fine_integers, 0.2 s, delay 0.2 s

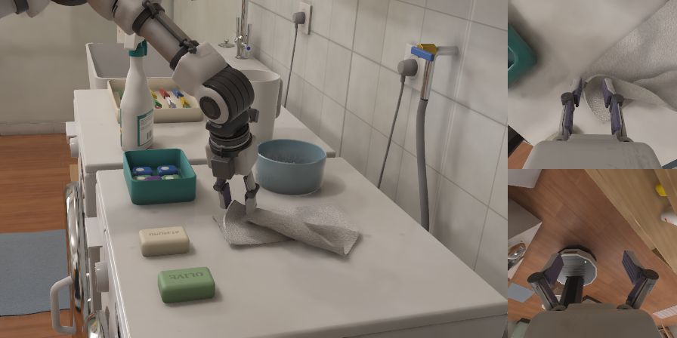R 679 -247 10, 0 0 -100, 0 -100 0, 96. L 482 678 42, -3 34 -94, 99 11 0, 35. Camera 948 -196 502, -42 83 -37, 88 47 6
67905,-24713,974,31405,-2,-36,9600,48177,67761,4177,-19136,-21352,-3353,3514

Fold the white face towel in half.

67904,-24724,972,31416,-1,-19,9600,48073,67934,4506,-19145,-21340,-3364,3514
